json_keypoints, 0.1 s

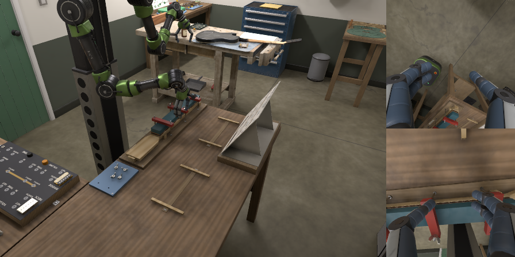R 455 46 986, 0 0 -100, 0 -100 0, 69, tips 0 -38 145, 12 48 147, -12 48 147. L 78 700 1148, 0 0 -100, 87 50 0, 71, tips 0 45 145, 12 -43 146, -12 -44 146. Base. Camera 1129 -1087 1787, -39 72 -57, 88 48 2
{"right": {"points": [455.3, 46.4, 1106.2, 455.3, 90.7, 986.2, 455.3, 1.8, 986.2], "thumb": [0.0, -38.1, 145.2], "index": [11.5, 48.2, 146.8], "middle": [-11.5, 47.6, 146.5]}, "left": {"points": [78.2, 699.2, 1267.8, 117.6, 722.4, 1147.8, 38.3, 676.8, 1147.8], "thumb": [0.0, 45.1, 145.4], "index": [11.5, -43.1, 146.2], "middle": [-11.5, -43.8, 146.3]}, "base": [0.0, 0.0, 0.000]}

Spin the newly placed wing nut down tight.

{"right": {"points": [455.4, 46.7, 1106.0, 455.0, 94.6, 985.9, 455.5, -2.0, 986.2], "thumb": [0.0, -47.2, 145.7], "index": [11.5, 48.1, 146.9], "middle": [-11.5, 48.0, 146.5]}, "left": {"points": [78.7, 700.3, 1267.3, 118.0, 723.4, 1147.2, 38.8, 677.8, 1147.3], "thumb": [0.0, 45.6, 144.9], "index": [11.5, -43.5, 146.2], "middle": [-11.5, -43.4, 146.2]}, "base": [-0.2, 0.0, 0.000]}
